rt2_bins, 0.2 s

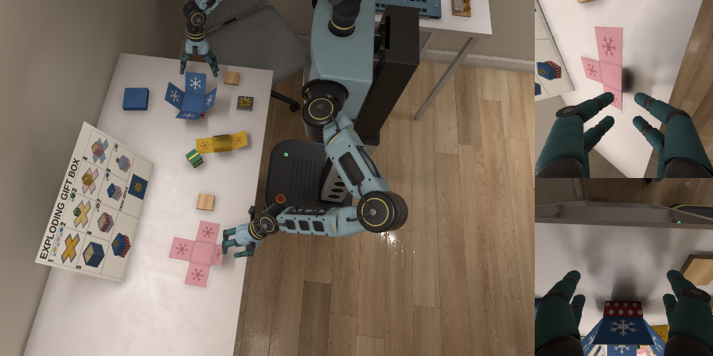R 514 -150 844, -1 32 -95, -100 -5 -1, 112, tips 19 -65 131, 19 64 131, -19 64 131, -19 -64 131. L 278 520 894, 53 26 -81, -84 4 -54, 25, tips 18 21 131, 19 -21 131, -19 -21 131, -19 21 131. Base. Camera 165 760 2118, 3 -37 -93, -99 -13 2

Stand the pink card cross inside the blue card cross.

0 128 128 128 128 128 128 0 128 128 128 128 128 128 128 128 128 128 128 128 129 128 127 128 128 128 196 128 128 128 128 128 128 128 128 128 128 128 128 128 128 128
